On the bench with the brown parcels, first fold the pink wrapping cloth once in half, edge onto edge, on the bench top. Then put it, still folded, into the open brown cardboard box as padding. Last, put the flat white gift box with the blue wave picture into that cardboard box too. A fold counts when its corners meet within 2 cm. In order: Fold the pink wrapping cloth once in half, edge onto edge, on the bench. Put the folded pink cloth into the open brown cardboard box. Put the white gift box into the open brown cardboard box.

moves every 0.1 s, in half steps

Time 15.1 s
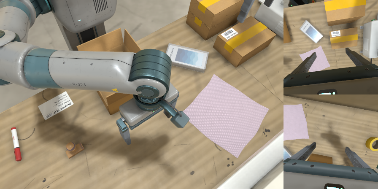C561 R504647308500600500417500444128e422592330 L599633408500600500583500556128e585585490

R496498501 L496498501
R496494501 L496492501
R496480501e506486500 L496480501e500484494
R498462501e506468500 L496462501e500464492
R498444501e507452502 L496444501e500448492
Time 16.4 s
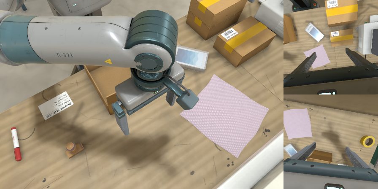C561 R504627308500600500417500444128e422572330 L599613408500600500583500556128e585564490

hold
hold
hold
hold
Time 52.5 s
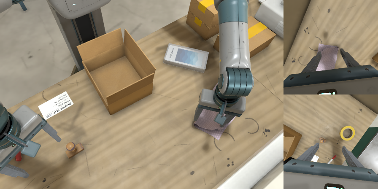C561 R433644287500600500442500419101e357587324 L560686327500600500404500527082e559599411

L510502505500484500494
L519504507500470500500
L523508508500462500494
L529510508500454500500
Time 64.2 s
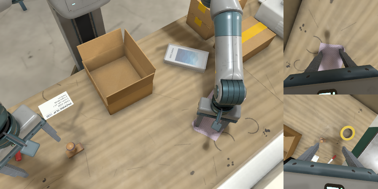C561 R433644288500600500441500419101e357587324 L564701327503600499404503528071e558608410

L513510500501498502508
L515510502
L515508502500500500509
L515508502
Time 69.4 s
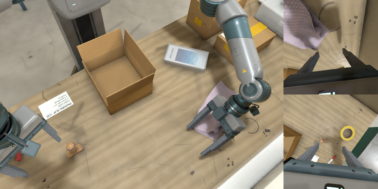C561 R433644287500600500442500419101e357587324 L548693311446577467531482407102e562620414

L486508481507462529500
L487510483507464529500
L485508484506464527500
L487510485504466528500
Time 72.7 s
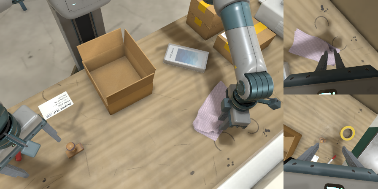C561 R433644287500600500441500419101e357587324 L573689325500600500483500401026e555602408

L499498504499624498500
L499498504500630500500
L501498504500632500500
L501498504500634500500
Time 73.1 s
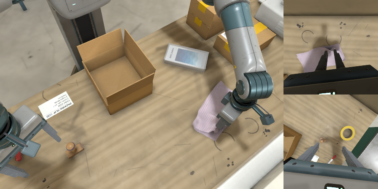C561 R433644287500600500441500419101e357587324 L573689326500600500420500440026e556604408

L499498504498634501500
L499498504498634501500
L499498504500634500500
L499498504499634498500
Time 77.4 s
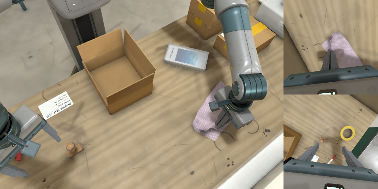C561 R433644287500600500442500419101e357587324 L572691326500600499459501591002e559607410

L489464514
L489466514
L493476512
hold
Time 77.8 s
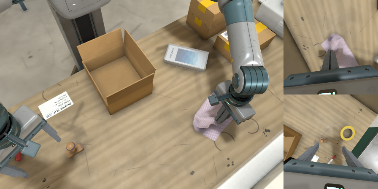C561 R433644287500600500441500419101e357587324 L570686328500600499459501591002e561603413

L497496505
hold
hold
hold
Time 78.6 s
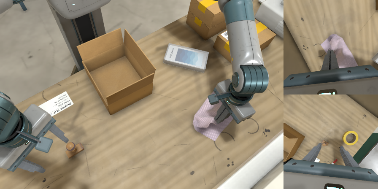C561 R442647290506600501449504414069e359589323 L570686328500600500459500591002e561603413

R623540534499468475500e551520483
R630544536500466473487
R630544538500466473500
R630542538500464473487
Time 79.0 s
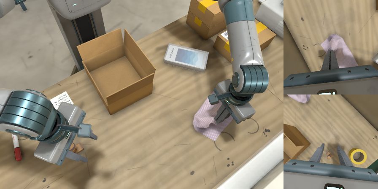C561 R464655296520598504468510406043e368593320 L570686328500600500459500591002e561603413

R632542538500466473500
R632542538500464471487e570546483
R633542540500466471500e575546486
R631542540500466471486e578546489
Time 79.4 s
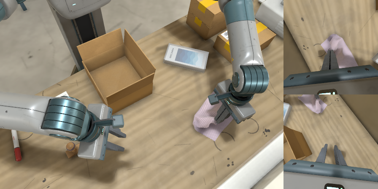C561 R487663302534594510490514401016e380600317 L570686328500600500459500591002e561602413

R629542541502466472500
R629542541500466473492
R626544544500466471500
R625546548498468471500e587568503
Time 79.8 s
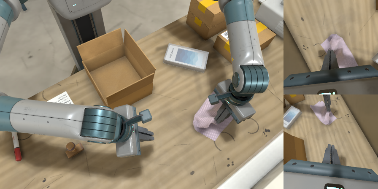C561 R509670309545587519513515402003e394609317 L570686328500600500459500591002e561603413

R621550550498472471500e584566508
R620550552496476472500e583564513
R617554555494480473500e578568516
R613556556494482473500e573570520
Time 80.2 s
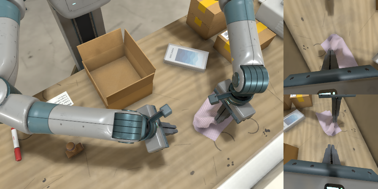C561 R530680318555580525530509405003e407620318 L570686328500600499459500591002e561602413

R609554557494482473500
R602550555495484475500
R585542546494486479500
R562532534495490485500
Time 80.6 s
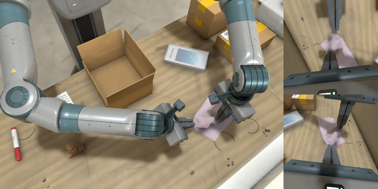C561 R547689327563572529540502408003e419631322 L570686328500600499459500591002e561603413

R535516519
R514506511498498494500
hold
R499498502
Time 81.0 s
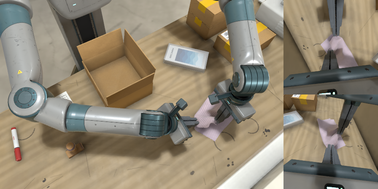C561 R550690328564571529542500409003e422635324 L570686328500600499459500591002e561603413

hold
R501498502
R511506507
R522514510
R531522514500502500500
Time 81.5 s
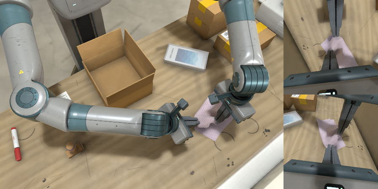C561 R551691329565570529541500409003e424636325 L570686328500600499459500591002e561603413

R531524514
R524524512
R513522509
R506520505e515510510
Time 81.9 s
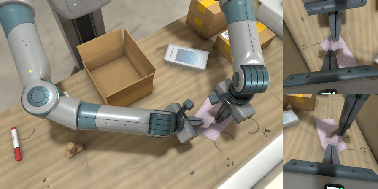C561 R556696330565571529541500409003e429638327 L570686328500600499459500591002e561603413

R503520503
R501520504
R501520502
R499514502
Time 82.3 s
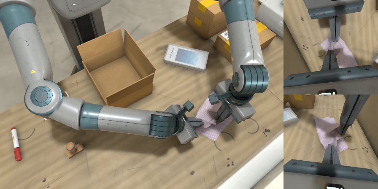C561 R557699331565570529541500409003e430640328 L570686328500600499459500591002e561603413

hold
L504494501
L509490502
L511484501
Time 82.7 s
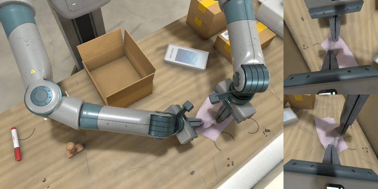C561 R557699331566570529541500409003e430640328 L570685328500600499459500591002e561603413

L511484501
L511482501
L513482502
L513480502
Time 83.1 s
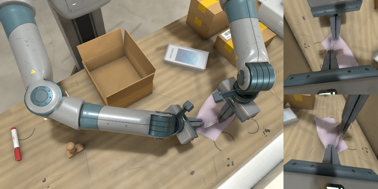C561 R557699331566569529541499409003e430640328 L572683328499600499459500591002e561602413

L513482502
hold
L507490502
hold
hold
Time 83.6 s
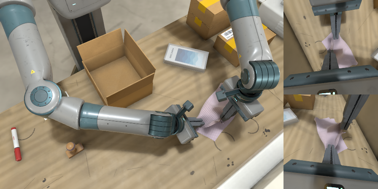C561 R557698331566569529541499409003e430640328 L573681328499600500459500591002e561602413

L499500502
L494508502
L490514503
L490514503
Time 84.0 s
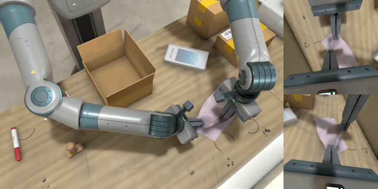C561 R557699331566569529541499409004e430640328 L572683328499600499459500591002e561602413

L492510502
hold
hold
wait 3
L496498501
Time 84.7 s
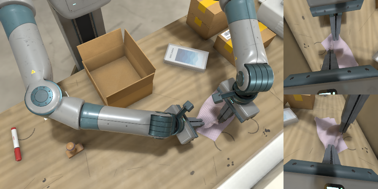C561 R557699331566569529540499409003e430640328 L572684328500600499459500591002e561603413

hold
L496498499
hold
hold
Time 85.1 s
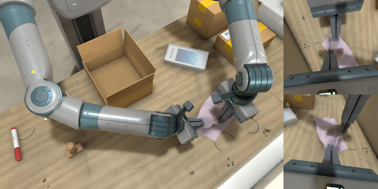C561 R557699331566569529540499409003e430640328 L571684328500600499459500591002e561603412

hold
hold
L499500502497498505500
L497500503491494513500
L497500503485488521500
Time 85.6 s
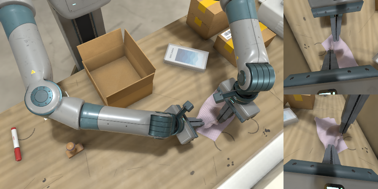C561 R557699331566569529541499409004e430640328 L571684328496600497457501590002e562603413

L497500503479486529500
L495500504477484534500
L497500503475482537500
L497498503475482537500
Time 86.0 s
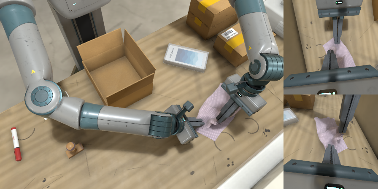C561 R557699331566569529540499409003e430640328 L571685328478596482448504585002e571607422

L496496501475482537500
L496496501475482537500
L496494501475482537500e536544550
L498494501475482537500
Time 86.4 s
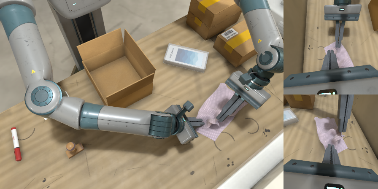C561 R557699331566570529540499409004e430640328 L570684328461586466438503579002e579613433

L498492499475482537500
L499492498480484531500
L500490500484486524500
L502488501490492515500
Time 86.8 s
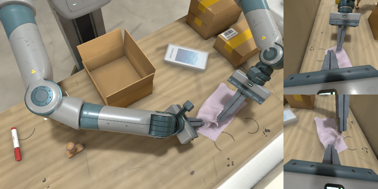C561 R557699331566570529540499409003e430640328 L570683328451573453431500572002e583621441

L505484503494496508500
R494514502 L507480502
L509478502
L508480500
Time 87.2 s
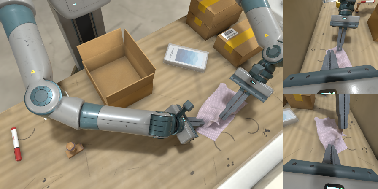C561 R557698331566569529541499409003e430640328 L572681328449571451431500572002e584621443

L504488501
hold
hold
L500500500505498494500
L499506498509496487500
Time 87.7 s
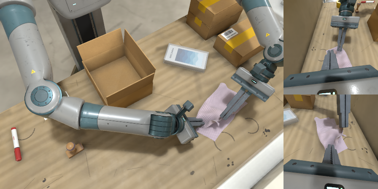C561 R557699331566569529541499409003e430640328 L572681328450572452430500572002e584621443

L498512494517494478500
L500518494521492473500
L502522491526490467500
L502526493529490464500
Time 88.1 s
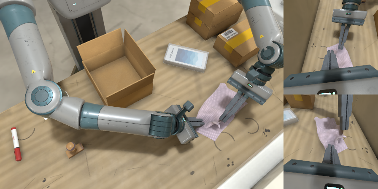C561 R557699331566570529541499409003e430640328 L573683327463583459428502569002e582614438

L500532492528490462500
L500534492529490464500
L502536491527490465500
L501534489526490467500e437478423
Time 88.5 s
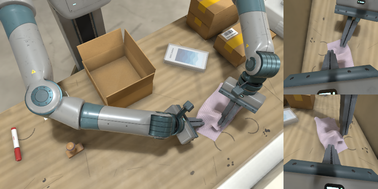C561 R557699331566570529541499409003e430640328 L573689325483595472425506565002e575608427

L502530491521492471500e443490429
L500520494517494478500e452498445
L501510498e468502464
L498504501505498494500e482506482
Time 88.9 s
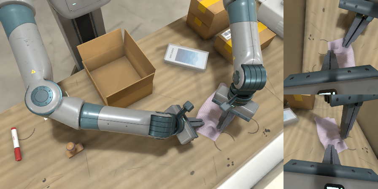C561 R557699331566569529541499409003e430640329 L573694324498598483423509563002e567605418

L501500502
hold
hold
L502500493499500498500
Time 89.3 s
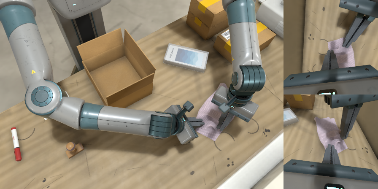C561 R557699331566569529541499409003e430641328 L573694324499599483423510563002e567605418

L504504486501500496500
L506504479500500494500
L508504477500500492500
L510504478500500492500
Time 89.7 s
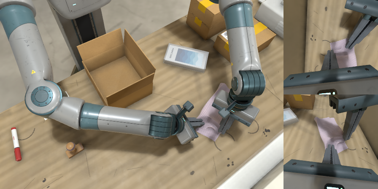C561 R557699331566569529541499409003e430641328 L575695320502599483423512563002e563607414

L508504479500500492500
L506502486
hold
hold
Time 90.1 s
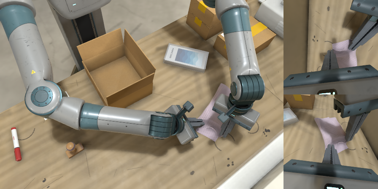C561 R557699330566569529540499409003e430641328 L575695318504599484424514563002e560608411

hold
hold
R495504504 L501500502495500504500
R495496504 L502500501492500509500
R497486503 L502500501488500514500
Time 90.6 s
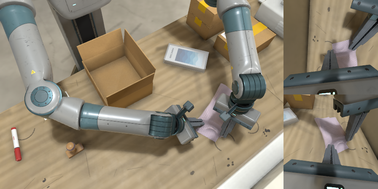C561 R557699330566570529540500409003e430640328 L576696318501598481423513563002e561609412

R497478503 L501498502483502520500
R501470502 L499498502480502523500
R502470499 L497498505479502527500
R508470498 L497500503479502527500
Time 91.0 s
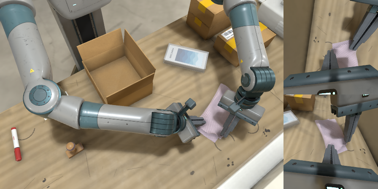C561 R558694330565570529541500409003e430638328 L576695318488595471423510563002e568611419

R513472494 L499500502477502528500
R521476492 L499498502477504528500
R526480488 L499498504477504528500
R530488487 L499496504480502525500
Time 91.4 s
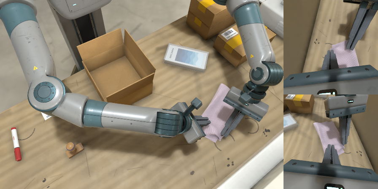C561 R561691329565570529541500409003e434636329 L576696318472587459423505563002e574618427

R529494485e551492523 L499496504482502522500
R529498485e552496526 L497494503485502519500
R526500484 L499494502488500514500
R518500490
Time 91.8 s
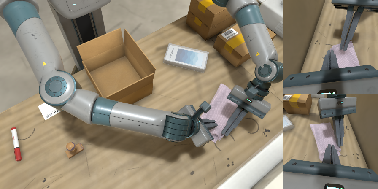C561 R567691326565570529541500409003e441635332 L577695318463580452423502563002e577624431

hold
hold
hold
L496498501
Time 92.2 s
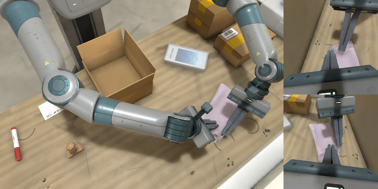C561 R568691325565570529541500409003e443635334 L576695318463579451422502563002e577624432

hold
hold
R496498499
hold
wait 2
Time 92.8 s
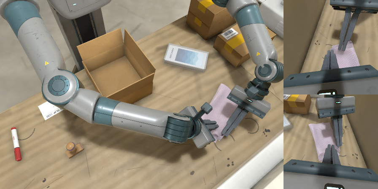C561 R567691325565571529541500409003e443635333 L576695318463579451422502563002e577625432

R494508493
R492518486
R492526481
R499524484
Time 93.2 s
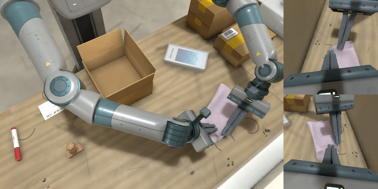C561 R567694322565570529541500409003e443637334 L576695318463579451422502563002e577625432

R503522489
R507520494
R505518494
R502518499
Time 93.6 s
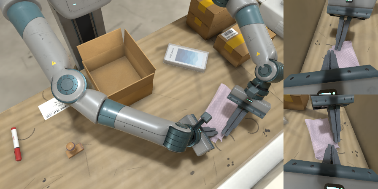C561 R568698321565570529541500409003e447639337 L576695318463579451423502563002e577624432

R498518501
R496520501
R496518501
hold
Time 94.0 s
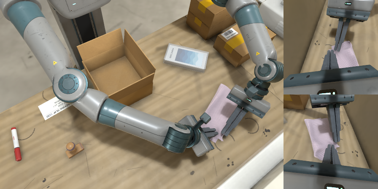C561 R568699321566570529541499409003e448640338 L576695318463579451423502563002e577625431

L502496501
L507492504
L510490505
L512488507
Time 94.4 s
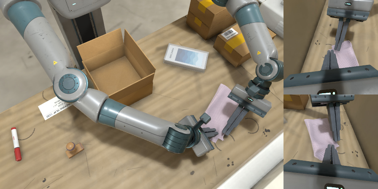C561 R569699321566569529541499409003e448640338 L577694319463579452423502563002e577624432

L512488507500500500500
L514486506
L514484506
R492518500 L514484506
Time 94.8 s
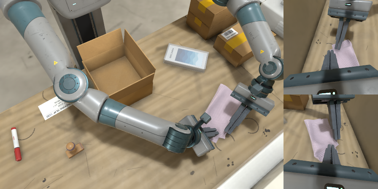C561 R569699321566569529541499409003e448640339 L579693320462579452423502564002e577624432

hold
hold
hold
R487510500 L503494503
R485500498 L501496502
